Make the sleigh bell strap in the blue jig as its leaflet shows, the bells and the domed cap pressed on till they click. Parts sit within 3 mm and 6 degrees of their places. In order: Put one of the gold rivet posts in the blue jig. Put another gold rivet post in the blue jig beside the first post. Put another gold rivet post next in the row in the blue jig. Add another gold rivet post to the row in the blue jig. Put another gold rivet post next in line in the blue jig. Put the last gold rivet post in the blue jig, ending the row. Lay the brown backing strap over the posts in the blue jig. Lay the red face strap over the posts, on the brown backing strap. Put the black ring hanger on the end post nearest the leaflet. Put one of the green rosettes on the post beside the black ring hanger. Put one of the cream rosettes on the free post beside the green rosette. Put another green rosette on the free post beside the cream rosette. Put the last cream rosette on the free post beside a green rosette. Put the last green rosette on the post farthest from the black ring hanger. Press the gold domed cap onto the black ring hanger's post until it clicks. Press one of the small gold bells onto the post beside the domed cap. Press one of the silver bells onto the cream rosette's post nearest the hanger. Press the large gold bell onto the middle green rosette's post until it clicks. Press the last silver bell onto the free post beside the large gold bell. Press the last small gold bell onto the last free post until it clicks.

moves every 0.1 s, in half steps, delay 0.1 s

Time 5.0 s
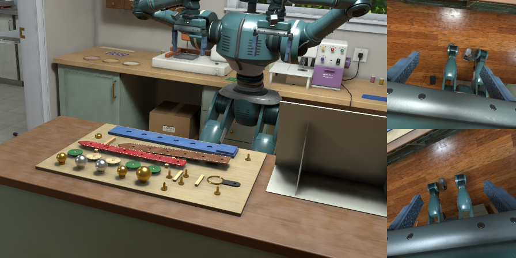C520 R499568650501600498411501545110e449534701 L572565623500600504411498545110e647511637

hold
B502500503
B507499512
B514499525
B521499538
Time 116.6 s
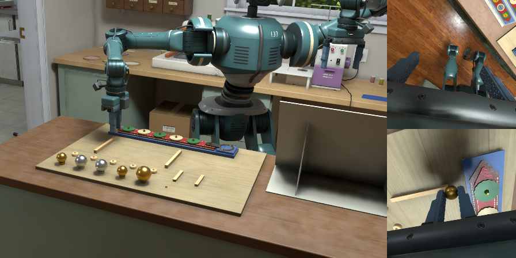C520 R443629590497600499532502595023e428563664 L627565597497600503403498476110e675511655

R611488484
R612490483
R614490483
R615490483
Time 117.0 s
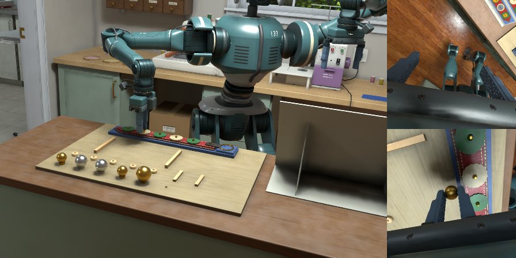C520 R467626587497600499532501595023e427562652 L626565597497600503403498476110e675511655

R617490486
R614492489
R612496489
R613500487
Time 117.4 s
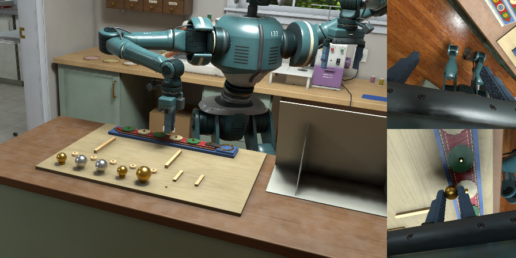C520 R491624584497600499531501595023e429558629 L626565597497600503403498476110e675511655

R614502483
R609504484e570486384
R594506488e565484405
R572506491
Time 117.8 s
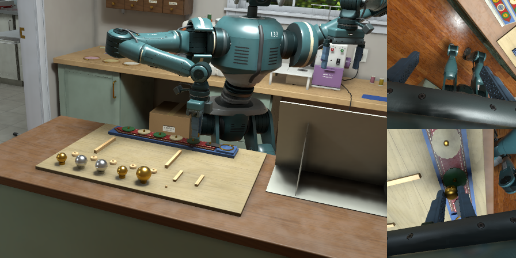C520 R514625580498600499531501595023e440556603 L627566597497600503403498476110e675511655

R549508496
R530512497
R515508500
hold
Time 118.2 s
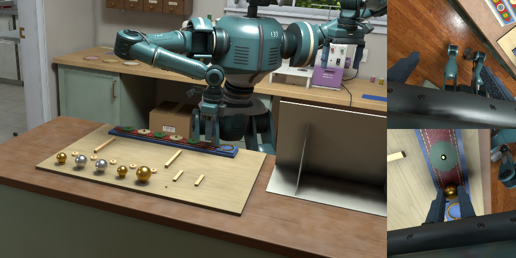C520 R523627580498600499532501595023e450555592 L627565597497600503403498476110e675511655

hold
hold
R500504498
R500508498
R500512498
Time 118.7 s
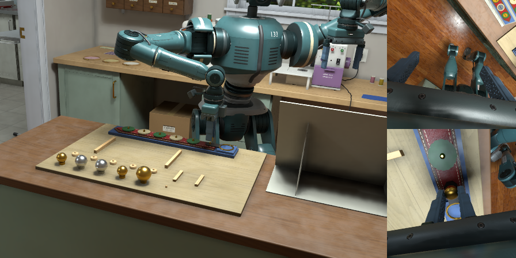C520 R523627580498600499532501595023e451555591 L627565597497600503403498476110e675511655

R500516500
R500518500
R500518498
R499512498
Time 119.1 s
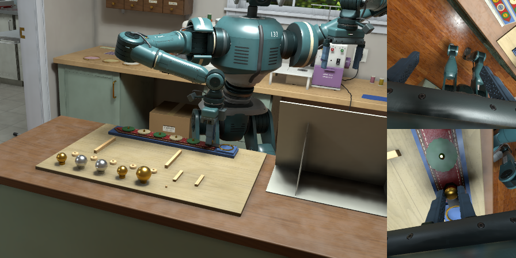C520 R523630579498600499532501595023e451556591 L627565597497600503403498476110e675511655

hold
hold
R498506500498500500500
R499502498
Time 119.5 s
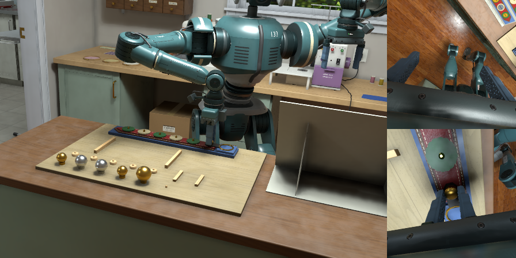C520 R524631579498600499531501595023e451556590 L627565597497600502403498476110e675511655

R499496498
R498492500
hold
hold
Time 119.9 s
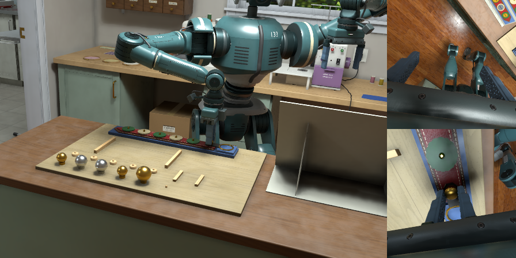C520 R523630579499600499531502595023e451556591 L627565597497600503403498476110e675511655

hold
R500504500
R500508500
R500508500
R500504500502500500514
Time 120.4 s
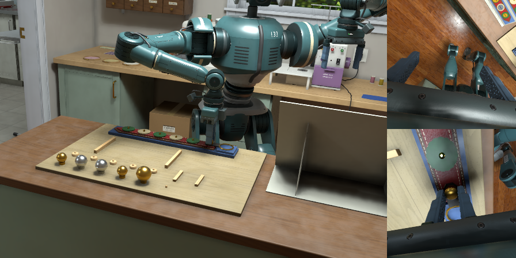C520 R523630579499600498531502595023e451556591 L627565597497600503403498476110e675511655

R500502500500500500512
R500500500500500500500
hold
R500496500500500500508
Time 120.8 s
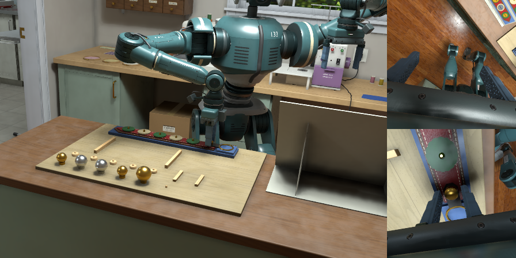C520 R523631579498600499531502595035e451557591 L626565597497600503403498476110e675511655

R500484500
R497470497
R480464483
R462466464
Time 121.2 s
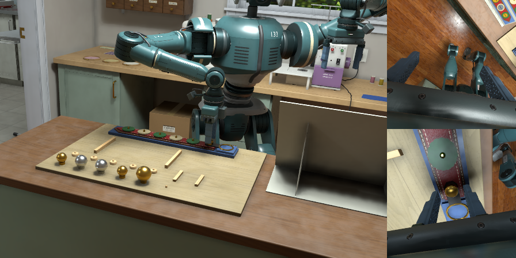C520 R523627579498600499532502595043e450555591 L627565597497600503403498476110e675511655

R441472446
R431478437
R424484432e470494538
R425488430500502500500e478496530
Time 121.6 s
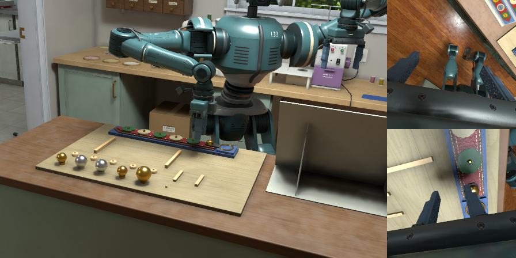C520 R512621569499600499531501595043e443554599 L626565597497600503403498476110e675511655

R423490429e484500523
R424494432e490502514
R425498430500500502500e497498505
R425502430
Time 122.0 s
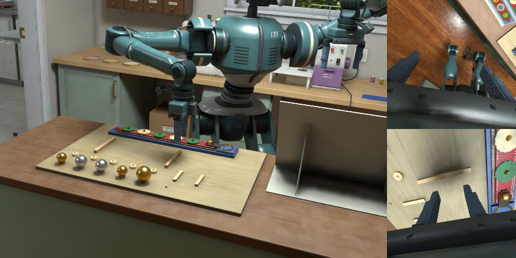C520 R496619555499600499532501595043e440554604 L626565597497600503403498476110e675511655

R427502430
R429502431
R427502430500502502500
R425506430
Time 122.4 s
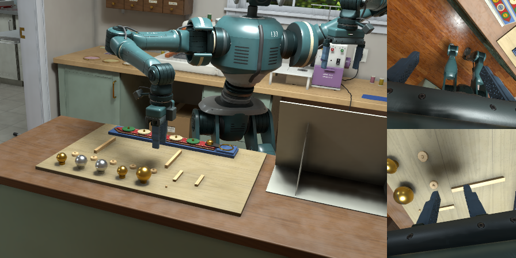C520 R481619540499600500532501595043e440554603 L626565597497600503403498476110e675511655

R425510430
R429514431
R440518444
R455522458
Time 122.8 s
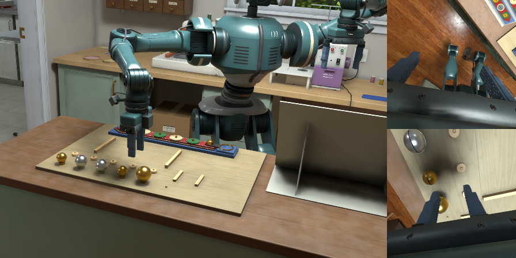C520 R465621526498600500533501594043e445555597 L626565597497600503403498476110e675511655

R473524475
R489522487498502500500
R497512495
hold
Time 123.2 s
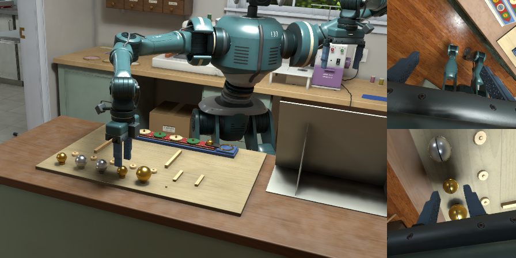C520 R458626520498600500533501594043e449557593 L627565597497600503403498476110e675511655

hold
R500500500
hold
R500506500500498500500
R500516500500494500500
R500526500500494500500
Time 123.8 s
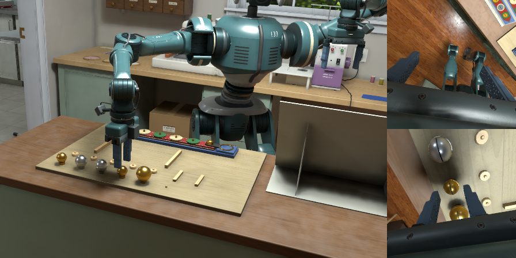C520 R458627519498600499533501594043e449557593 L627565597497600503403498476110e675511655

R500532500
R500532500e505504495
R500524500
R502512499
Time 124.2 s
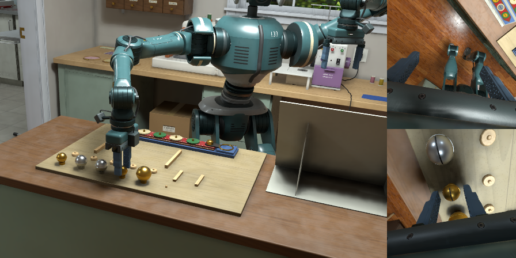C520 R458633520498600499531501595043e450559592 L626565597497600503403498476110e675511655

R502506500
hold
hold
R500498500500500500460
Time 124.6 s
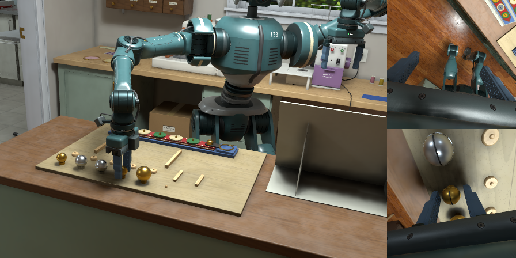C520 R458635519498600499531501595043e450559591 L627565597497600503403498476110e675511655

R500498500500500500460
R500500500500500500463
hold
hold
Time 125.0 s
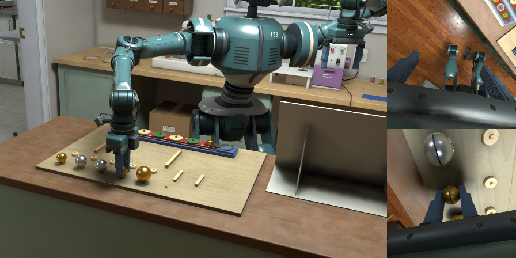C520 R458634520498600499531501595027e450559591 L627565597497600503403498476110e675511655

hold
R500494500
R500484500
R508472510
R521466530
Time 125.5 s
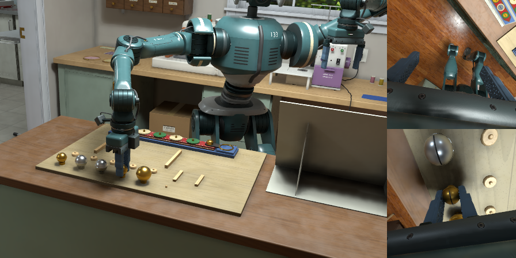C520 R458633519498600499531501595027e450559592 L626565597497600503403498476110e675511655

R539468551
R555474569
R565480580
R566486582
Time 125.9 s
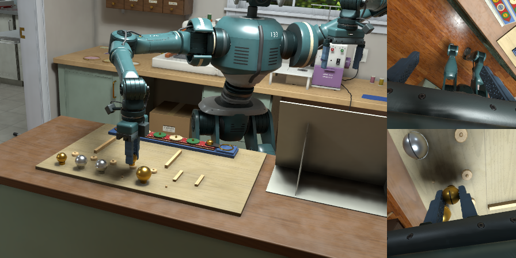C520 R466627529498600499531502595027e443556599 L626565597497600503403498476110e675511655

R567492585
R567494587
R565494588
R565494586
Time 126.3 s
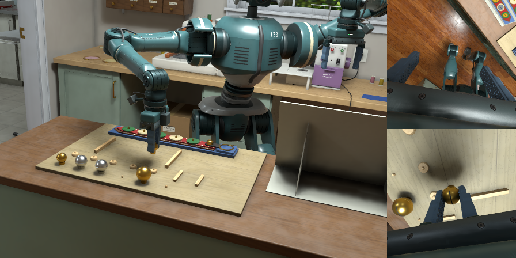C520 R480624546498600498531502595027e437556608 L627565597497600503403498476110e675511655

R565494584
R565496584
R565498584e502496499
R566502582e509492490
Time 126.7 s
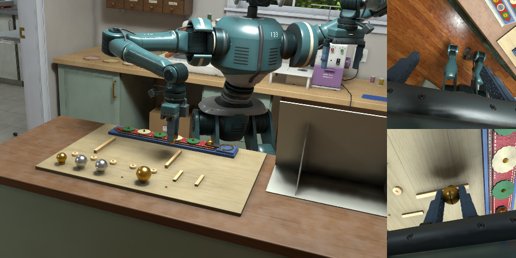C520 R493623564498600498531502595027e435557611 L627565597497600503403498476110e675511655

R562504575
R550506564
R535506548
R523508531
